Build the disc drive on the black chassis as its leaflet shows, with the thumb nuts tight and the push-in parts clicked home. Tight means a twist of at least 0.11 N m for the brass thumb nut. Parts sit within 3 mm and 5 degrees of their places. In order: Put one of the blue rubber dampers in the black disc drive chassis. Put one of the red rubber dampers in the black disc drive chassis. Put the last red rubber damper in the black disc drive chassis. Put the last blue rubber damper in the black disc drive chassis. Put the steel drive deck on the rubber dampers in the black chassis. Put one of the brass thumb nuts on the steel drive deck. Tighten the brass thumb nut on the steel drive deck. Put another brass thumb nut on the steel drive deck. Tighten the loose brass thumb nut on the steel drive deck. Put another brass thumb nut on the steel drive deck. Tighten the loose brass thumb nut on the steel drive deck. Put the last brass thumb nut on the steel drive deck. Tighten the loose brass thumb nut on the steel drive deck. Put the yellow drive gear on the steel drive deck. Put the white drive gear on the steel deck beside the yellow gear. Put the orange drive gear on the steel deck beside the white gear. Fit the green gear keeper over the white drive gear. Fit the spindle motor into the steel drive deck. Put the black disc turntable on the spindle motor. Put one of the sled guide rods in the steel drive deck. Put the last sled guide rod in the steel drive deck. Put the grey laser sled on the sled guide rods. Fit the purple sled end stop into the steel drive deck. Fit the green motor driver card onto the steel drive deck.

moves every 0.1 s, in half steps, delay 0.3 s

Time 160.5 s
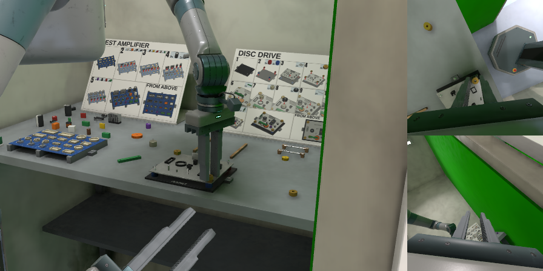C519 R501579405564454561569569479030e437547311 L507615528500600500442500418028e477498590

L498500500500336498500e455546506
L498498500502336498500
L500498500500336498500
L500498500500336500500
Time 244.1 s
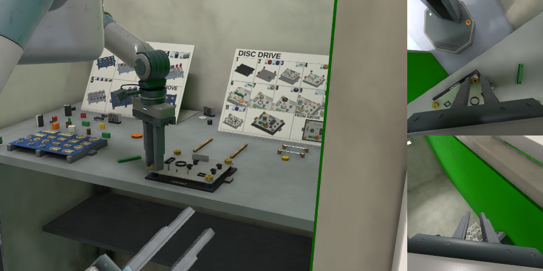C519 R501579405564454561569569479030e437547311 L471616545500600500429500570029e412516596

L500498498500444500500
L500498498500524500500
L500498498500596500500e517482512
L500498498500636500500
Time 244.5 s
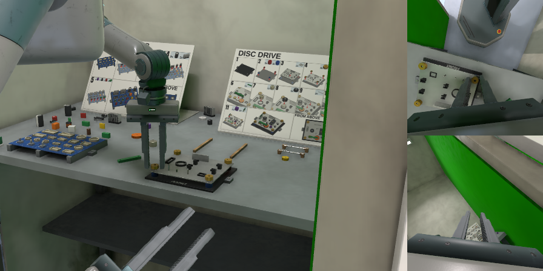C519 R501579405564454561569569479030e437547311 L471616545500600500401500487018e408519594

L500498498500656498500
L500498498500662498500
L498498498502664498500
L498498498502664498500
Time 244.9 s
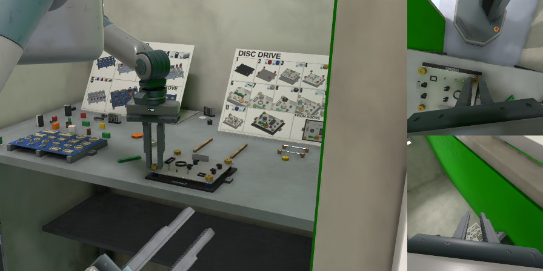C519 R501579405564454561569569479030e437547311 L471616545500600500405500532018e411516596

L498498498502664500500
L498498498502664500500
L498498500502664500500e523480510
L498498500502664500500
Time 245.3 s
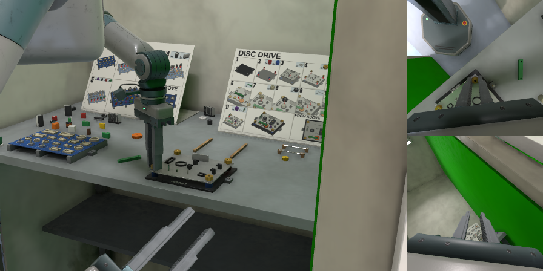C519 R501579405564454561569569479030e437547311 L471616545501600500465500594018e413514597

L498498500502664500500
L498498500502664500500
L498498500502666500500
L498498500502666500500
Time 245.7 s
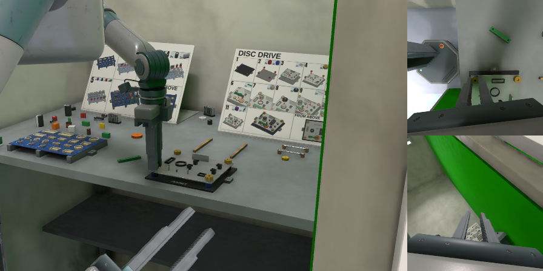C519 R501579405564454561569569479030e437547311 L471616545501600500550500586018e417511599

L500498500502666500500
L500498500502664498500
L500498500500664498500e521478508
L500498500500664498500
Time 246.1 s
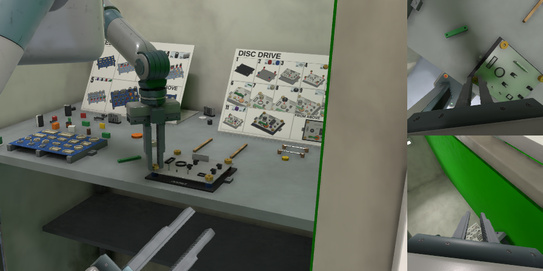C519 R501579405564454561569569479030e437547311 L471616545500600500597500525018e419510599

L500498500500664500500
L500498500500664500500
L500498500500664498500
L500498500500664498500
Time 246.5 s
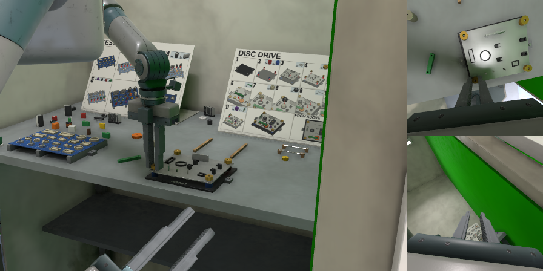C519 R501579405564454561569569479030e437547311 L471616545500600500573500432018e423506601

L500496500500652498500
L500496500500628498514
L500496500500556500511
L498498498500478500500
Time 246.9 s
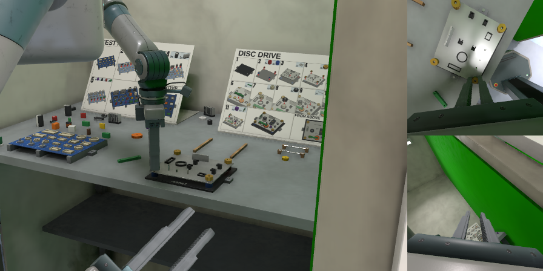C519 R501579405564454561569569479030e437547311 L471616545500600500505500400018e425505601

L498498498500406500500
L498500498500364500500
L498498498500344500500e484512497
L498498498500338500500
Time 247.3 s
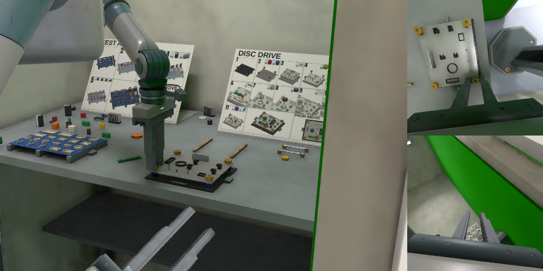C519 R501579405564454561569569479030e437547311 L471616545500600499466500406029e426504601

L500498498500336500500
L500498498500336500500
L498500500500336500500
L498500500500336500500
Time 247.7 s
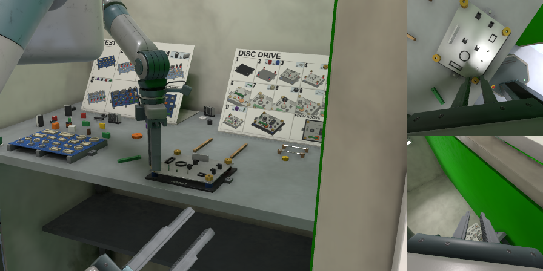C519 R501579405564454561569569479030e437547311 L471616545500600500546499411029e423506601

L498500500500336500500
L498498498500336500500
L498498498500336500500
L500498498498334500500e486510495
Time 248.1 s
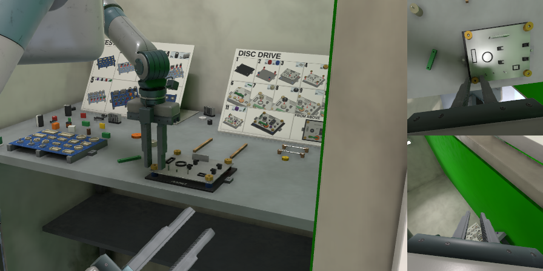C519 R501579405564454561569569479030e437547311 L471616545501600500598499480029e420509600

L500498498498334500500
L500498500500334500500
L498500498500336500500
L498500498500336500500
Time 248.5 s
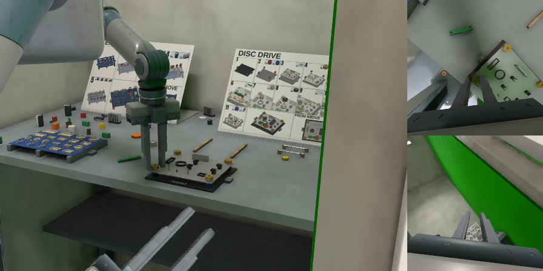C519 R501579405564454561569569479030e437547311 L471616545501600500577500564029e417511599

L498498498498336500500
L500498500498336500500
L500498500498336500500
L500500500500336500500e485516493
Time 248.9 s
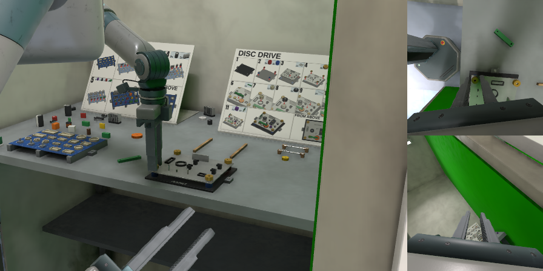C519 R501579405564454561569569479030e437547311 L471616545501600500499500600029e414514597

L500498500500336500500
L500498500500338500500
L498498498500348500500
L498500498500366500500
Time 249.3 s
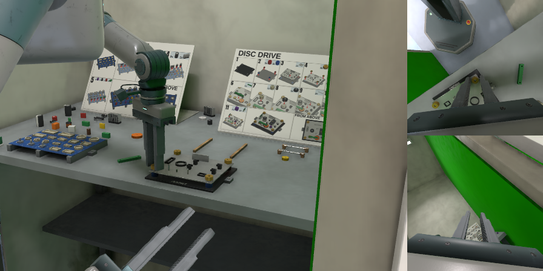C519 R501579405564454561569569479030e437547311 L471616545501600500421501562029e411516596

L498500498500406500500
hold
hold
L500498498500494500500
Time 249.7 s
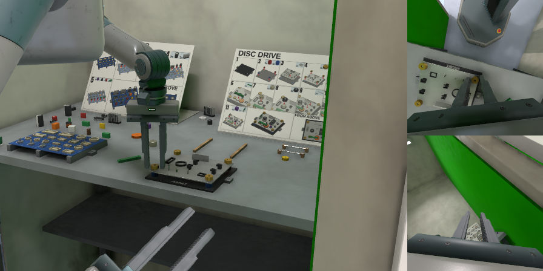C519 R501579405564454561569569479030e437547311 L471616545500600500400500494029e409519595

hold
hold
hold
L498498500500538500471
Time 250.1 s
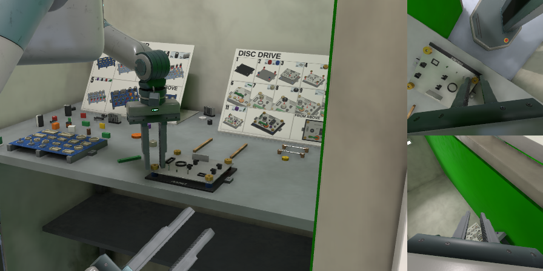C519 R501579405564454561569569479030e437547311 L471616545500600500404500471029e408520594

L498498500500576500500
L500498500500618500500e517478514
L500498500500642500500
L500498500500656500500
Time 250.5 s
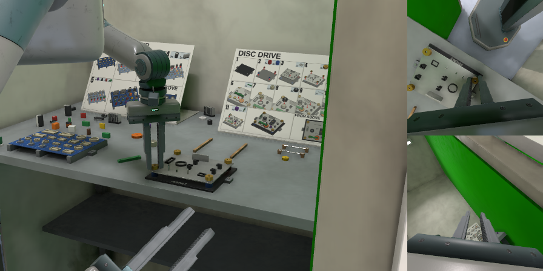C519 R501579405564454561569569479030e437547311 L471616545500600500401500485019e408519594

L500498500502662500500
L500498500502664498500
L500498500502666498500
L500498500500666500500
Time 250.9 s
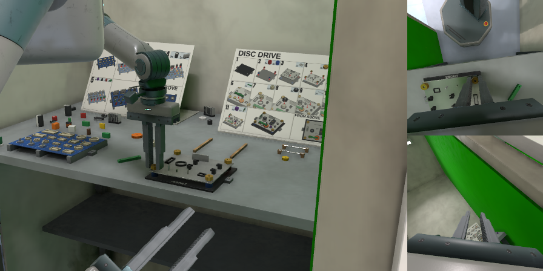C519 R501579405564454561569569479030e437547311 L471616545500600499414500551019e411516596

L500498500502664500500e523480510
L500498500502664500500
L500498500502664498500
L500498498500664500500
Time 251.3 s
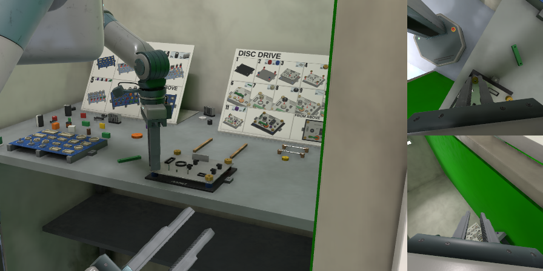C519 R501579405564454561569569479030e437547311 L471616545500600500497500600018e414513598

L500498498500664498500
L500498498500666500500
L500498498500666498500
L500498498502666498500
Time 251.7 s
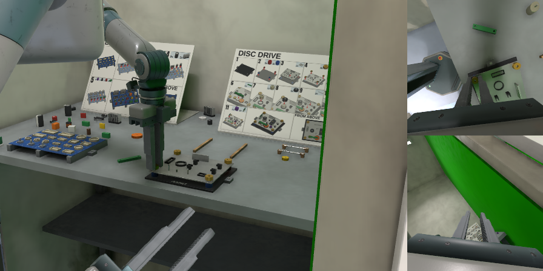C519 R501579405564454561569569479030e437547311 L471616545500600500568500573018e417511599

L500498498502664498500e521482508
L500498498502664498500
L500498498500664500500
L498498498500664500500
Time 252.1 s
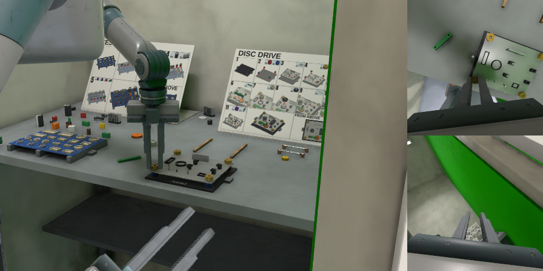C519 R501579405564454561569569479030e437547311 L471616545500600500598500481018e420509600

L498498498500664500500
L498498498500664500500
L498498498500664500500
L498498500500652500500
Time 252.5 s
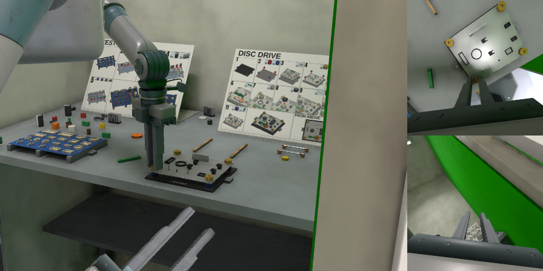C519 R501579405564454561569569479030e437547311 L471616545500600500557500418018e423506601

L498498500500628500515e522484504
L498498500500556500510
L500498500500478500500
L500498498500406500500
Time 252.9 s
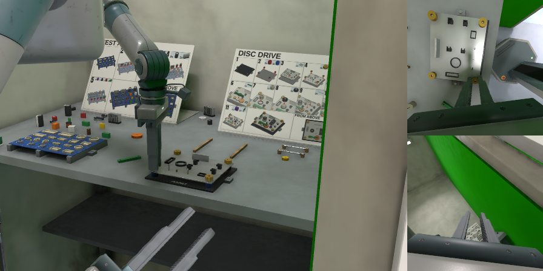C519 R501579405564454561569569479030e437547311 L471616545500600500466500406029e426504601

L498498498500364500500
L498498500500344500500
L498498500500338500500
L498498498500336500500
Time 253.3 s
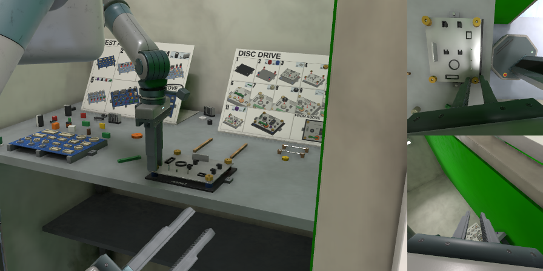C519 R501579405564454561569569479030e437547311 L471616545500600500493500400028e425504601

L500498498500336500500
L500498498500336500500e486514495
L500498498500336500500
L498498500500336500500
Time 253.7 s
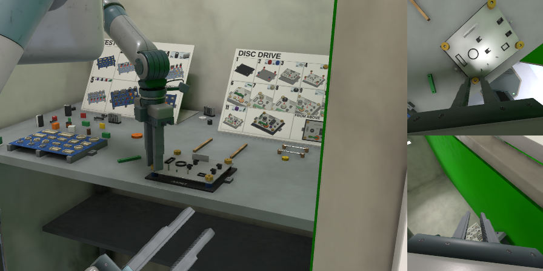C519 R501579405564454561569569479030e437547311 L471616545500600500572500431028e422507600

L498500500500336500500
L498500500500334500500
L500500498500334500500
L500498498500334500500
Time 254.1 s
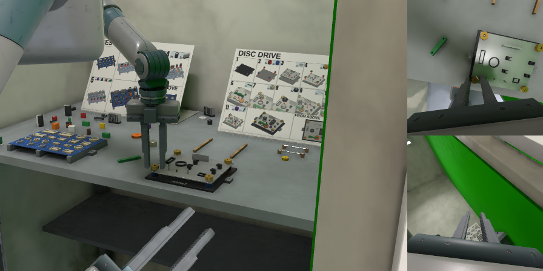C519 R501579405564454561569569479030e437547311 L471616545500600500599500513028e419509600

L498498498498336500500e487512493
L498498498498336500500
L498498498498336500500
L500498500500336500500
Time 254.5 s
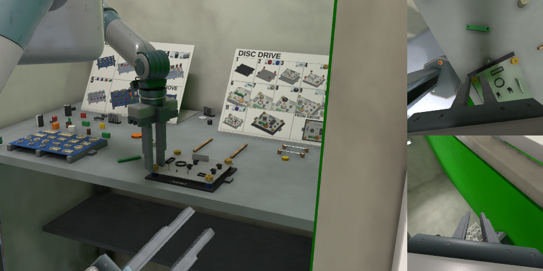C519 R501579405564454561569569479030e437547311 L471616545500600500552500586028e416512598

L500500498500336500500
L500500500500336500500
L500500498500336500500
L498498500498336500500e483514490
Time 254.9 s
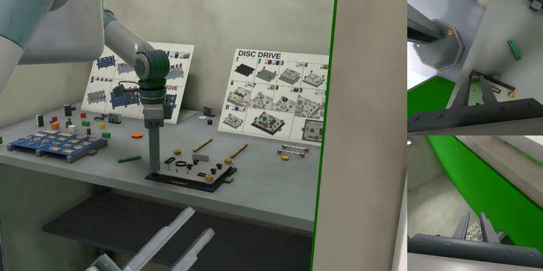C519 R501579405564454561569569479030e437547311 L471616545501600500477500597028e414513598

L498498500498338500500
L500498500500348500500
L498498498500372500471
L498498498500442500500
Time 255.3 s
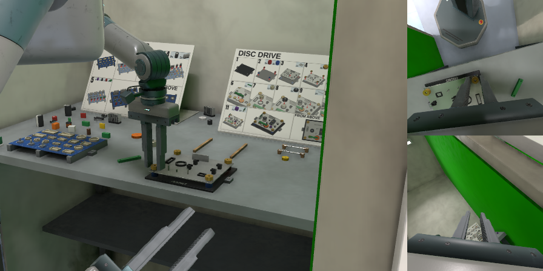C519 R501579405564454561569569479030e437547311 L471616545500600500410500543028e411517596

L500498498500520500500
L500498498500592500500
L500498498500632500500e519480512
L500498498500650500500
